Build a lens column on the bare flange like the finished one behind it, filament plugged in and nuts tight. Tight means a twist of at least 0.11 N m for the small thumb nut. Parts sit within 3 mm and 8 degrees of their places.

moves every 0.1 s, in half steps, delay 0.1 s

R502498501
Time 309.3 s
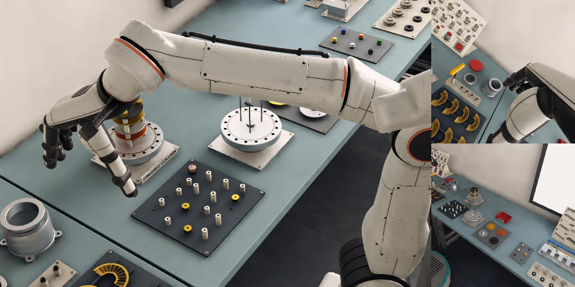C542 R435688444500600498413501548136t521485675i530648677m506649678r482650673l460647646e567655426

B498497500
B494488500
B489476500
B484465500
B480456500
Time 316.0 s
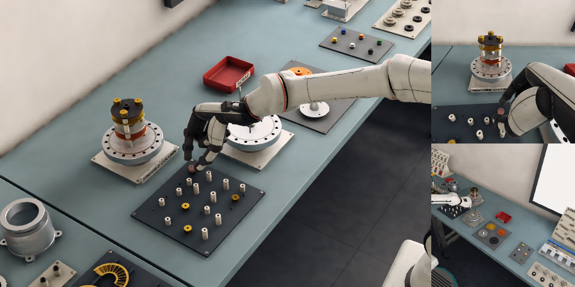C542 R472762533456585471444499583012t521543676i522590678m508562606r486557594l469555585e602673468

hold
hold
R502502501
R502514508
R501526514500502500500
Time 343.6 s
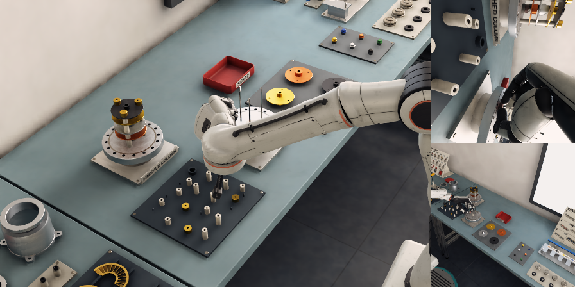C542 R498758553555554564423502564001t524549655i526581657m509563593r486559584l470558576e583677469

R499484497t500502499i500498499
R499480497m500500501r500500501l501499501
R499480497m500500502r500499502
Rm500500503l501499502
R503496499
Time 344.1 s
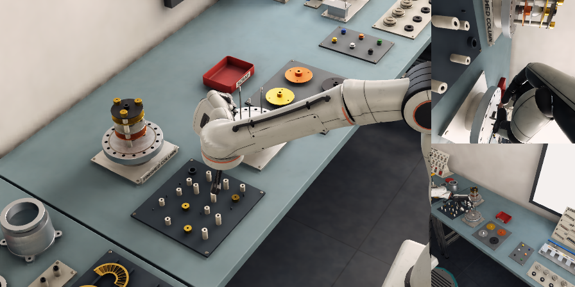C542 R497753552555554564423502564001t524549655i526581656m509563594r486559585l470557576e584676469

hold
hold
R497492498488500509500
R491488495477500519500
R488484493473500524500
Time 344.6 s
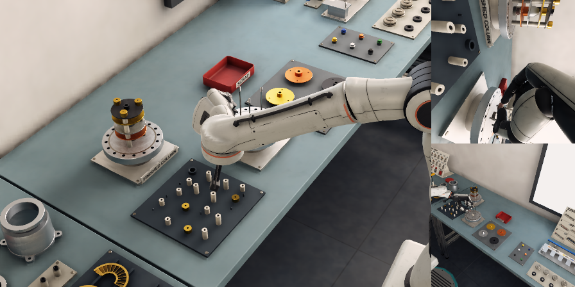C542 R496753552552560561423502564001t524549655i526581656m509563596r486559585l470557577e585676469

R486490492473500524500t500503499
R484492491475500525500i500497499m500500499l500501500
R484496488475500525500t501504498m500500498r500501499l500501499
R480496486475500525500i501496499m500500497r500501497l500501498
R478498485473500524500t501505498m500501496r500501497l500501497
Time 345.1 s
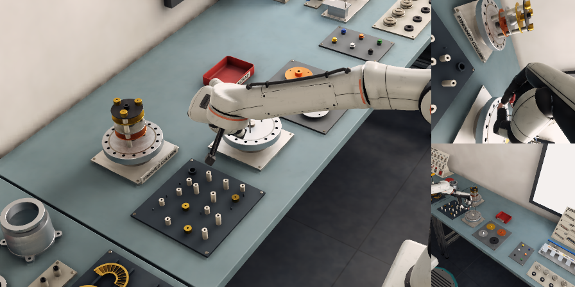C542 R491753548538582543423502564001t524550654i526581657m509563594r486560584l469558576e592674469

R479500484473500524500r500501497
R479500484475500525500m500501497r499501497l500501498
R478502483475500525500
R477508484473500524500
R477514487473500524500
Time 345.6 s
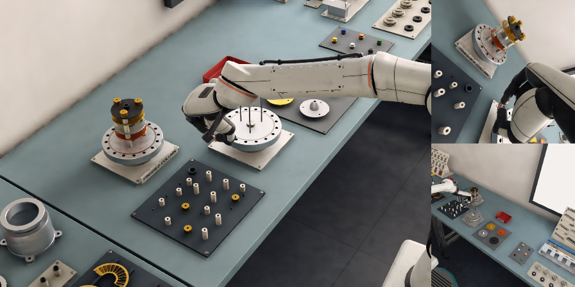C542 R484754543519596521423502564001t524550655i526581657m509564590r485561580l468559573e595674469

R478518490472500525500
R478518490475500525500
R478518490475500525500
R481518489473500524500
R484520488472500525500
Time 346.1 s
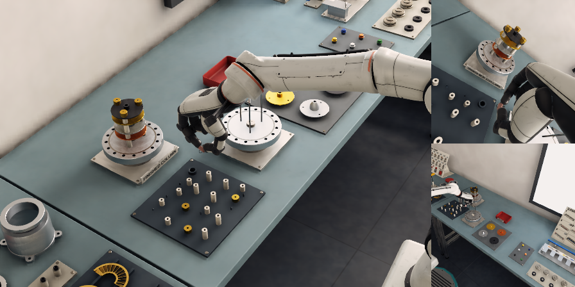C542 R476760539498600496422501563001t524550655i526581657m509564590r485561580l468559573e595674471

R486518488475500525500
R488518489473502524500
R490520490473502524500
R492518493476500523500
R498512496484500516500
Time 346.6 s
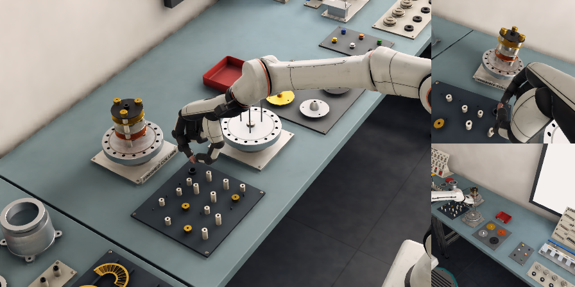C542 R471765534478593472423500563001t524550655i526581657m509564590r485561580l468559573e595674474

hold
hold
Rt500503498i500497498
Rt500502499i500498499m500499503r500499502l501499502
Rm500499504r500499503l502499503
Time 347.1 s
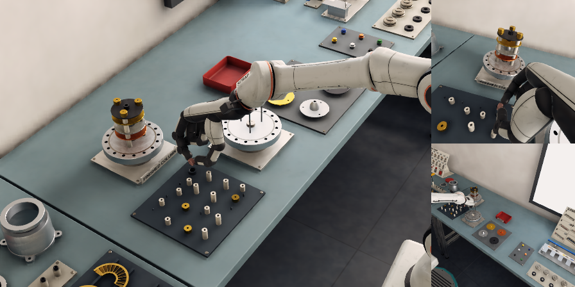C542 R470766534473591468423500563002t524549655i526581657m509564590r485561580l468559573e594674475

R501500498m500499505r500499504l501499503
Rl501499502
hold
hold
R501502503487502495500
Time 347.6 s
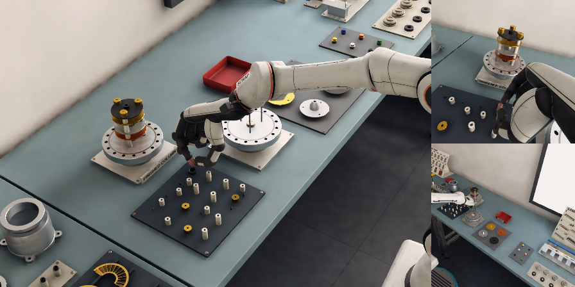C542 R470766534473591468423500563001t524549655i526581657m509563595r485559585l469557577e594674475

R501508507474502492500m500500502r500500501l501500501
R500514509471502490500
R502516505473502491500
R501514503482502495500
R500512500
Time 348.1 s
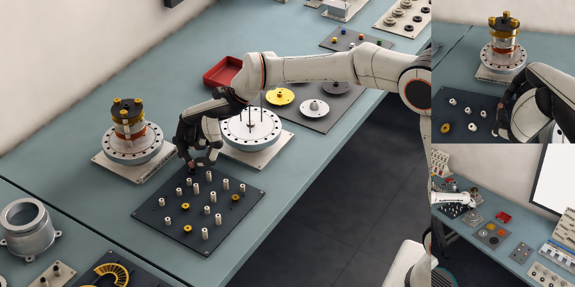C542 R470770534479584449425519563001t524549655i526581657m509562597r486559586l470557578e588677481

hold
hold
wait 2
R504500500
R504502500
R503502502
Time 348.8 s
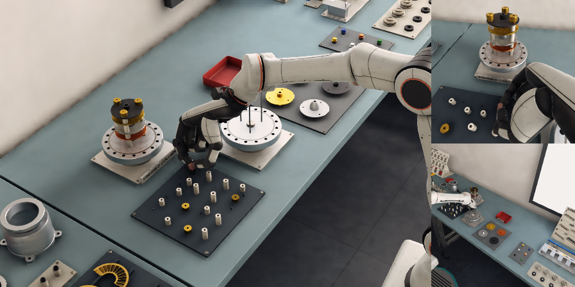C542 R470771534479583449425520563001t524549655i526581657m509562597r486559586l470557578e587678483

hold
Rt500501500i500499500
R501496498t500499500i500501500
Rt500498500i500502500
R501498498t500497500i500502500
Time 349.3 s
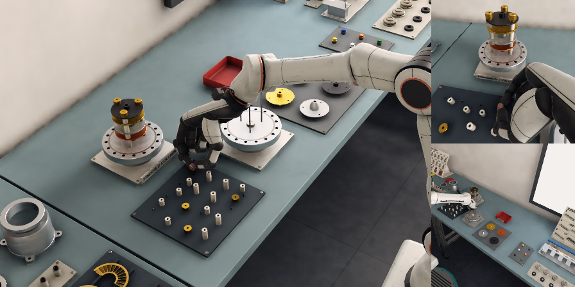C542 R470772535479583449425520563001t524549655i526581657m509562597r486559586l470557578e587678483

Rt500496500i499506500m500500503r500500503l500499502
R503498499t500498500m500498505r500498505l501498504
Rm500498505r500497505l501498504
Rm499500503r500499504l500500502
Rm499501503r500500503l500500502
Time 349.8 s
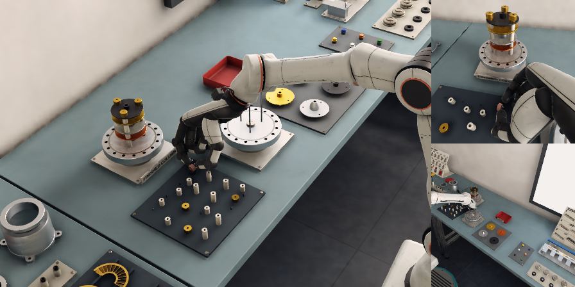C542 R470772534479583449425520563008t524545655i525588657m509561602r486557590l470555581e587678483

Rt501500500l500500502
R502496501m500501502l501500502
R502492501r500500501
R501486498
R501478498m500500501
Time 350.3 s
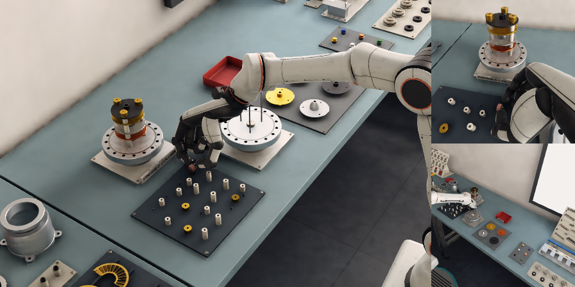C542 R470771535479583449425520563009t525545655i525588657m509562605r486557594l470555584e587678483

R501474498501500498500
R500474496510500490500
R498476492523500481500
R494474490529500477500
R493474492530500476500
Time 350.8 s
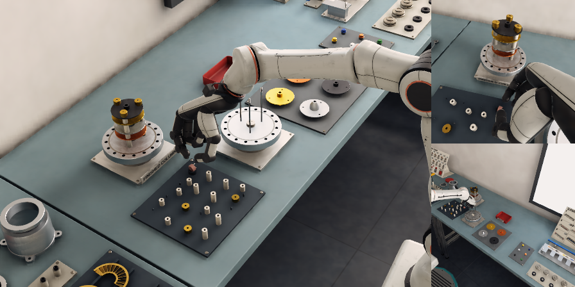C542 R470765534487590458427520565009t525545655i525588657m509562605r486557594l470555584e588677480

R493476492528500475500
R492480491528500475500
R493486489530498476500
R494492490531498474500
R494496490528500475500
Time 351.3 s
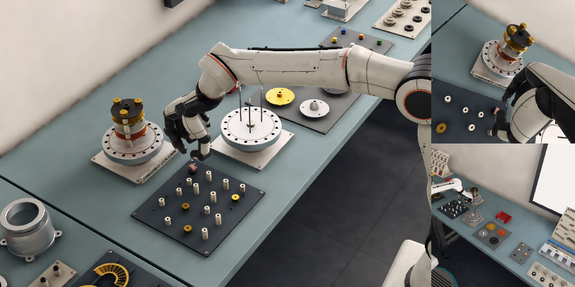C542 R469760533508598484431517571009t525545655i525588657m509562605r486557594l470555584e584677476

R493500492528500475500
R493500492530500476500
R494500490531500474500
R495498488529500473500
R494500490528500475500
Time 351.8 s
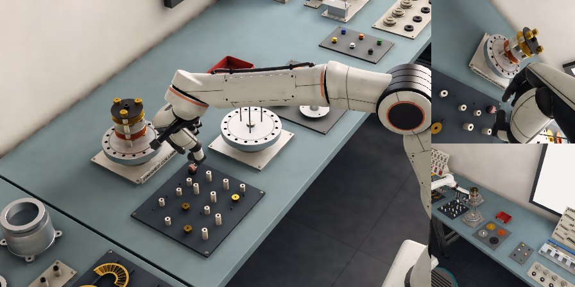C542 R469759532529595510436512576009t525545655i525588657m509562605r486557594l470555584e575680473

R493502492528498475500
R493504492529498473500
R495504493528500475500
R495506493528500475500
R497506494529500473500
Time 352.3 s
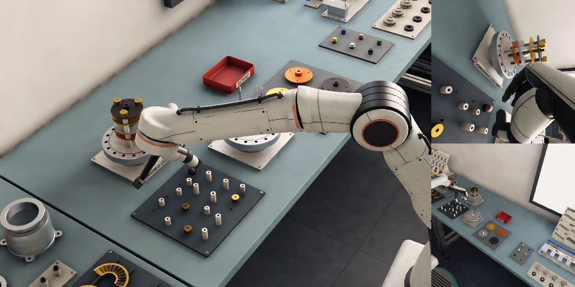C542 R467758531549581533438506578009t525545655i525588657m509562605r486557594l470555584e563686470

R498504495528500475500
R500502496518500485500
R501500498
hold
hold
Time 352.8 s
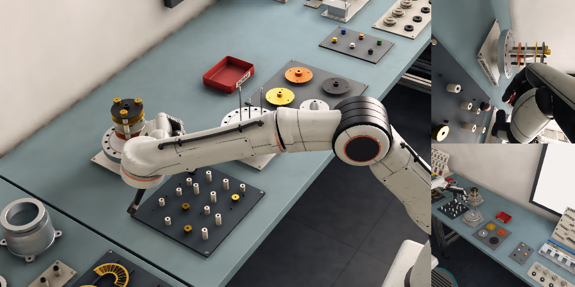C542 R467758530559567545438501579009t525545655i525588657m509562605r486557594l470555584e555692467

hold
R503500502501500498500
Rt500499501i500502502
Rt500491510i497514513
R503498499t499472521i496536521
Rt500454519i496549514
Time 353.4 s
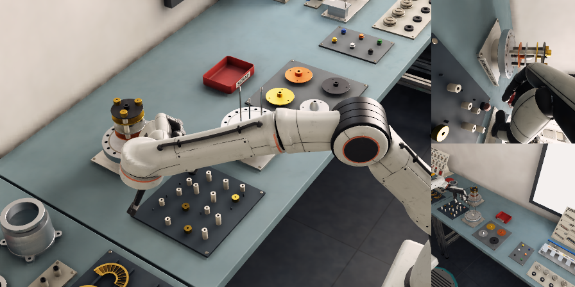C542 R467758531559566545438501579014t525542659i524594663m509562605r486557594l470555584e554692467

Rt498453508i500539504
Rt497470499
Rt498487497i501506498
hold
Ri500506498
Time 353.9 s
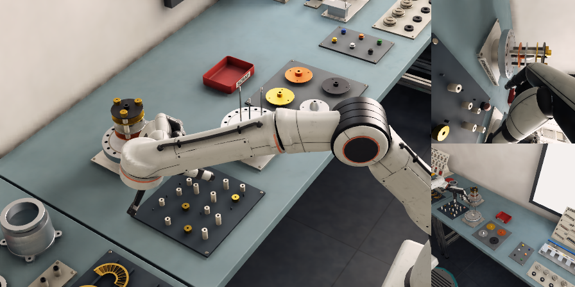C542 R467758530559566545438502579095t522485676i521642678m509562606r486557594l470555584e554692467

Rt500508501i500499500
Rt500514501i500493500
R502500501t500516501i500491500
R503502502t500514501i500492499
R504504500t500514500i500491499
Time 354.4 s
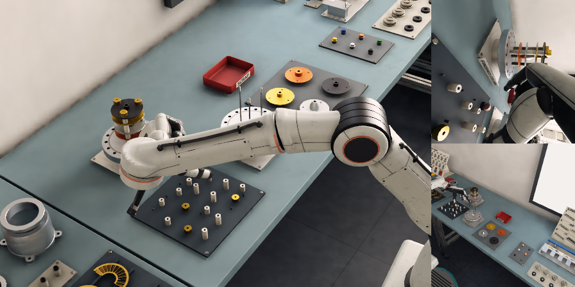C542 R467759530559566545438502579078t522498676i522634679m509562606r486557594l470555584e554692467

Rt500513500i500490500
Rt500511500i500489500
R502500501t500510500i500488500
Rt500509500i500489500
R503502502t500509500i500488500
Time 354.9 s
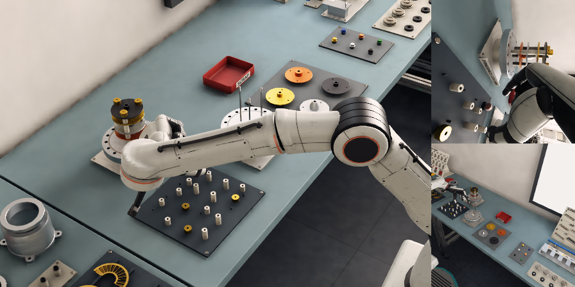C542 R467759530559566545438502579050t522518677i522617678m509562606r486557594l470555584e554692467

R503502502t500509500i500488500
R503504502t500509500i500488500
R502504501t500509500i500487500
R503504502t500510500i500489500
R503504502t499510500i499494500
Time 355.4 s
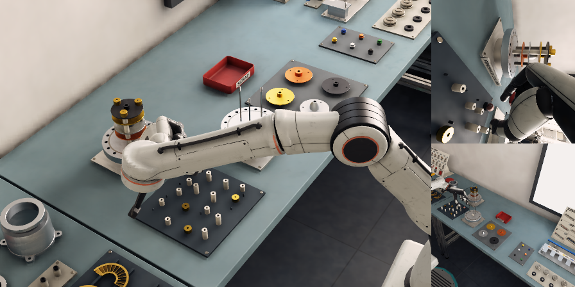C542 R467761531559566545438502579026t522532677i522598678m509562605r486557594l470555584e554692467

R503504502t500501499i500496499
R502504501t499500500
Rt500501500
Rt500506499i500496499m500500498r500500498l500500499
Rt501508498i501493498m500499495r500500496l501500496
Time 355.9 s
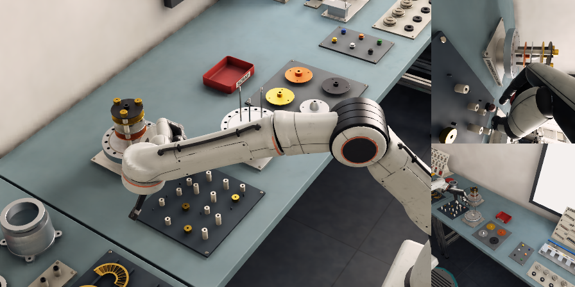C542 R467762531560566545438502579015t521539677i522590678m509562605r486557594l470555584e553693467

Ri500494499r500500496l501501496
Rm500500495r500500496l501501496
Rt499494502i498506502m500500499r500500499l501500499
R503498502t499495502i499507502m500500503r500500503l500500502
Rt499497501m500501506r500501504l499500504
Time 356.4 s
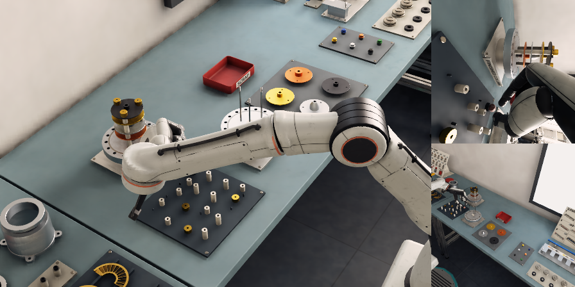C542 R467762531559566545438502579005t522546675i522584676m509561599r486557589l470556580e554693467

Rm500500503r500500503l500500503
Rm500501503r500500502l500500502
hold
hold
R503502499501498498500l501500501
R503508499502494497500
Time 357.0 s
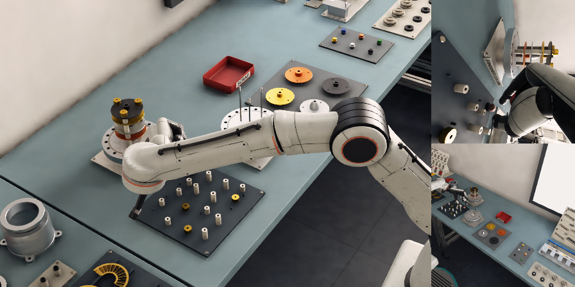C542 R467762531559566546438502579013t521542676i522591678m509562606r486557594l469556584e554693467

R503514499503492495500
R503514502505494496500
R503514502504496498500
R504510500
R504506500
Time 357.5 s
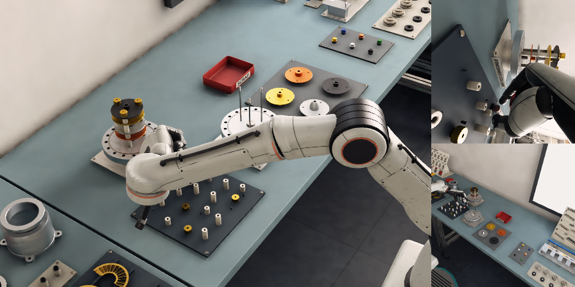C542 R467766531559563550434502575013t521542676i522591678m509562606r486557594l470556585e553693467

R504504500
R502502501
R502500501
hold
hold
Ri500498500
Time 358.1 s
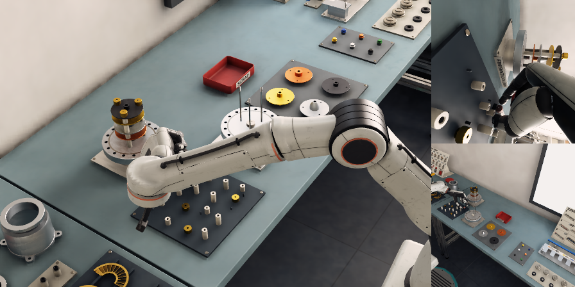C542 R467767531559563550434502575013t521542676i522591678m509562606r486557594l470556585e553693467

Rt500504500i500494500
R503496499
Rt500504500i501493499
Rt500504500i501494500
Ri500499500
Rt500504500
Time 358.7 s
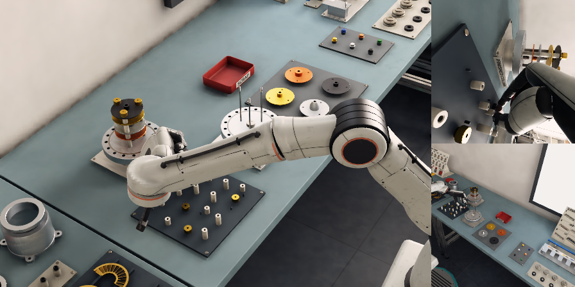C542 R467767531559563551434502575005t521547676i522584678m509562606r486557594l470556585e553693466

Rt500503499i501493498m500500499l500500499
Rt501507497i502487496m500499495r500500496l500500497
Rt502513496i503482494l501500496
Rm500500495r500500496l501501496
R503500499m500500495r500500496l501501496
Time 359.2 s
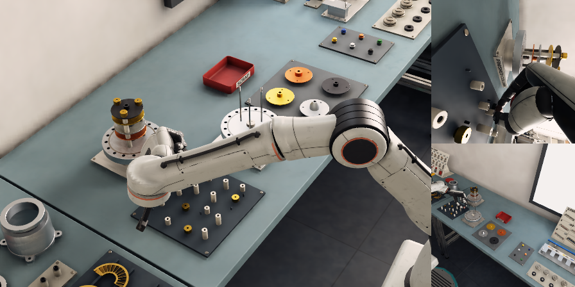C542 R467767531559563551434501575002t521549676i522583678m509562603r486557591l470556583e553693467

R503502499r500500496
Rm500500496r500501496l500501497
R502500501m500500496r500501496l500501497
hold
Rm500500496r499501496l500501497
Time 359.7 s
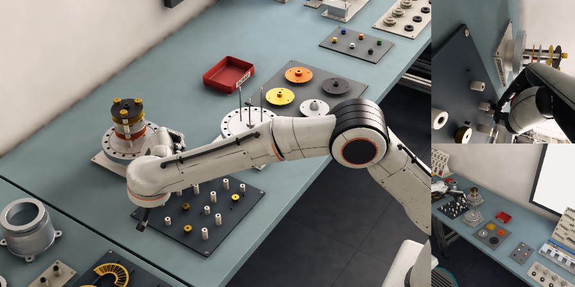C542 R467767531559563551434501575002t521549676i522582678m509562595r486558584l470558576e553693467

hold
Rm500501496r499502498l500501498
hold
Rt503513496m500501498r500502499
hold
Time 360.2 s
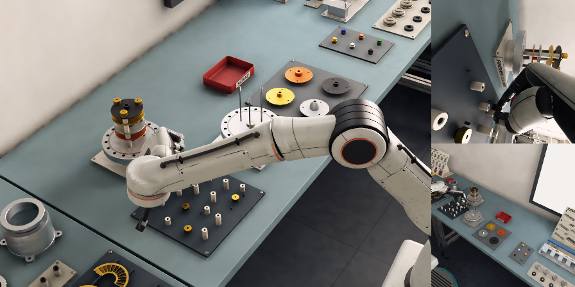C542 R467767531559563551434502575002t521549676i522582678m510564589r486560580l469559573e553693467

hold
R504494500
R504490500
R502484501
R502478501
R506466501494502506500
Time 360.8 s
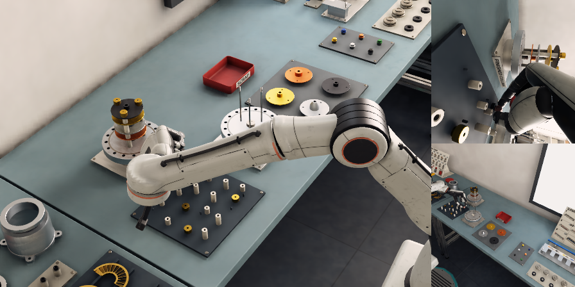C542 R467765531559563550434502575002t521549676i523582678m510564589r486560580l469559573e554693466

R510452503488504514500
R514444512483508522500
R519444520480510528500
R526448524478510531500
R532450525478508531500
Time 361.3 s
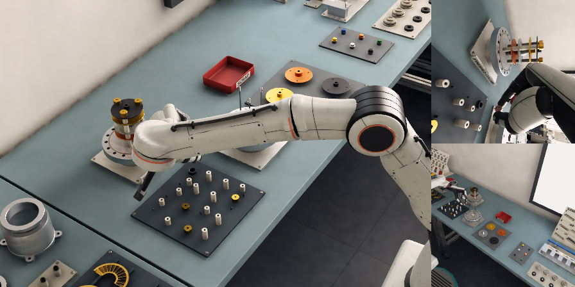C542 R470755533552576540438501578002t521549676i523582678m510564589r486560580l469559573e562686469

R535454527478508531500
R534458529478510531500
R535460527481510530500
R537460528482508531500
R538460526481508533500
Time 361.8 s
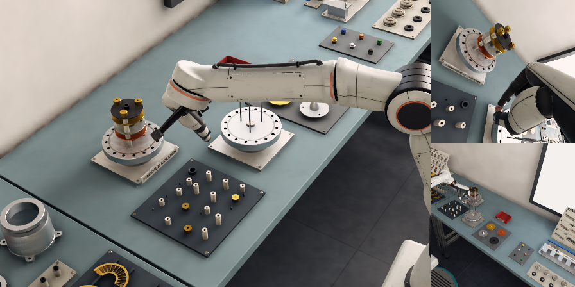C542 R477744539530594518444502583002t521549676i523582678m510564589r486560580l469559573e580678471

R538462526481510533500
R542462528481510533500
R541462525484510532500
R542460524484510532500
R543462522484508532500
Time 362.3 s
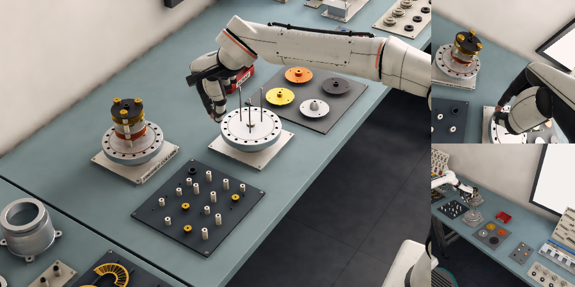C542 R486735546501600500451501587002t521549676i523582678m510564589r486560580l469559573e598673469

R543464525486508533500
R542466528486510533500
R542468528485510535500
R543474526486510533500
R547480527487510534500
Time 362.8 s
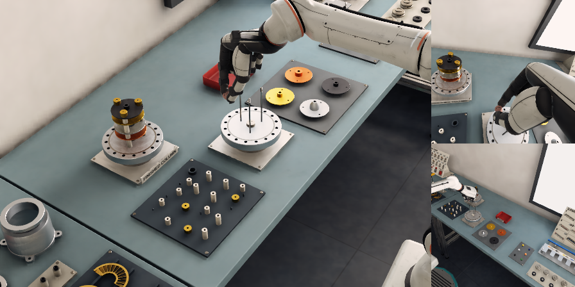C542 R496726552469594486458500591002t521549676i523582678m510564589r486560580l469559573e611672462

R550490529487510534500
R552500530487510534500
R547510527487510534500
R537524521489508531500
R524532514492508526500
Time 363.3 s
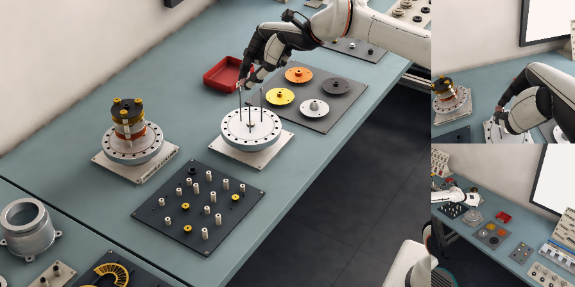C542 R507724560440577479466500594002t522549676i523582678m510564589r486560580l469559573e616673454

R512524507496506516500
hold
hold
hold
hold
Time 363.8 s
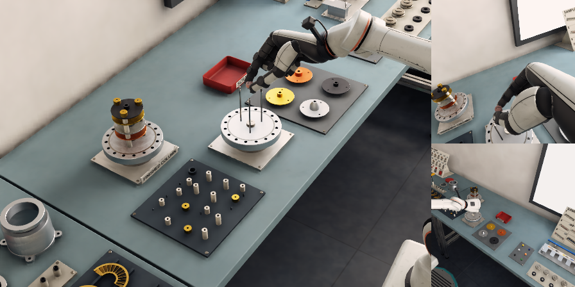C542 R510729562430568479470499595002t522549676i523582678m510564589r486560580l469559573e616673452

hold
R498500499
hold
hold
hold
R501500503500484500500
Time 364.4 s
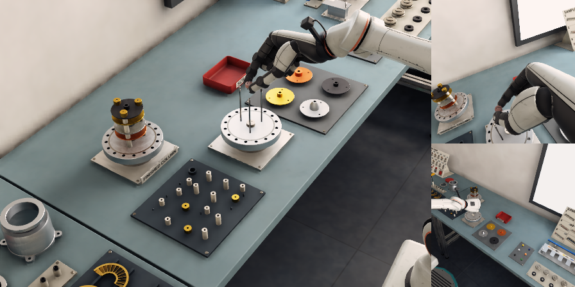C542 R510729562430568479470499595002t522549676i523582678m510564589r486560580l469559573e616673452

R502502505500470500500
R500506509499464502500
R500512509499466502500
R502534508499478502500
R502558504
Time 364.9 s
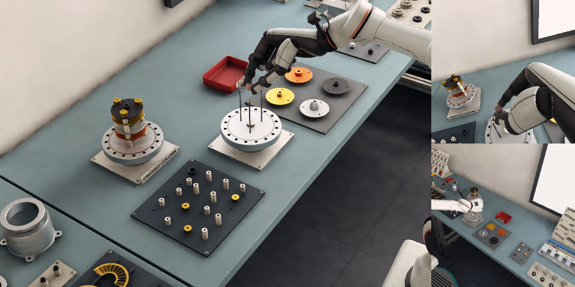C542 R509730562438569463448499585002t522549676i523582678m510564589r486560580l469559573e610672463

R500576500
R500586500
R500576500
R501558498
R501530498
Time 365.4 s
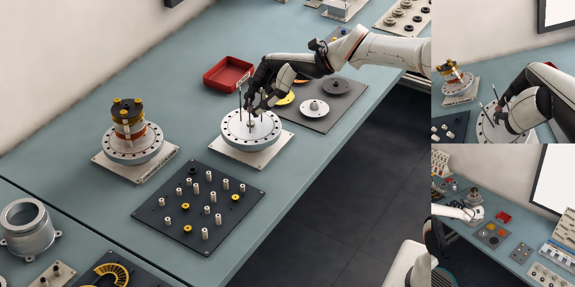C542 R509748563439568460445499583002t522549676i523582678m510564589r486560580l469559573e607672470

hold
hold
R501500498
R503504499
R501504498t502514496i502486496r500501499
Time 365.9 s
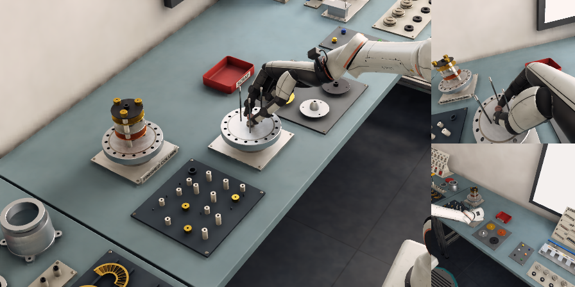C542 R509754563438568461445499584002t522549676i523582678m510564589r486560580l469559573e607672471

R501504498
hold
hold
hold
R501500498
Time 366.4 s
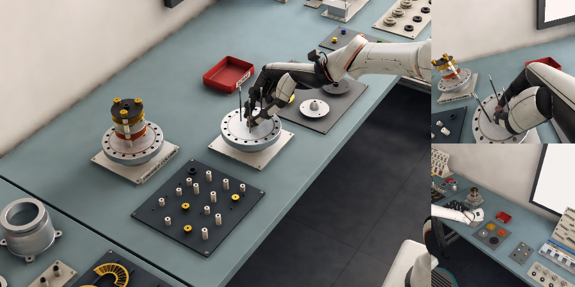C542 R509755563438568461445499584002t522549676i522582679m510564589r486561580l469559573e607672471

R501502498
R501504498
R499504497
hold
Ri503485495
hold
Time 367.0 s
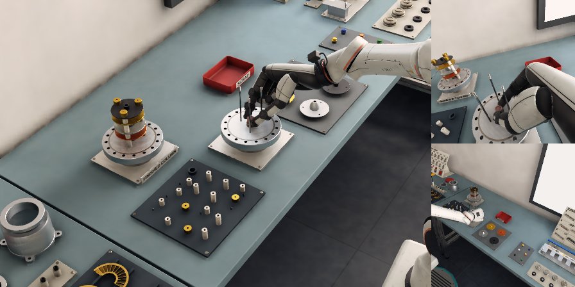C542 R509755563438568461445499584002t522550676i522582679m510564589r486561580l469559573e607672472

hold
R500502500
R500504500
hold
R499504497
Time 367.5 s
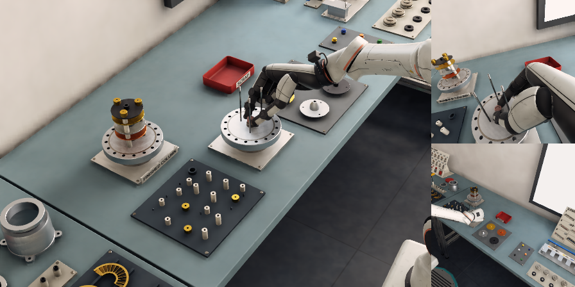C542 R509755563438568461445499584002t522549676i523582679m510564589r486561580l469559573e607672472

hold
hold
R500504500t501519494i502479492
R502504501t501520493i503478491
R503506499
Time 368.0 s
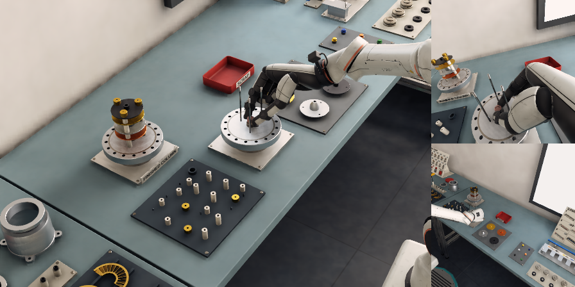C542 R509756563438568461445499584002t522549676i523582678m510564589r486561580l469559573e606672472

R503506499t502521493
R503506499
R503506499
R503506499
hold
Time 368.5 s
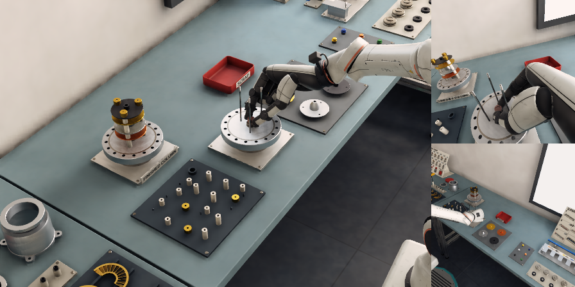C542 R509756563438568461445499584001t522550676i523581678m510564589r486561580l469559573e606673472

hold
R501506498t501524491i504475490
Rt501525491i504474490
R501508498
R500508500
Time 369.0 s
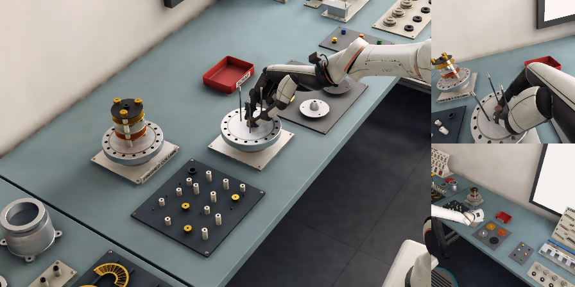C542 R509756563438568461445499584001t522550676i522582678m510564589r486561580l469559573e606673472

R500510500
R500510500
hold
hold
R501504498t501521492i504477491
R501500498t500515495i503483494
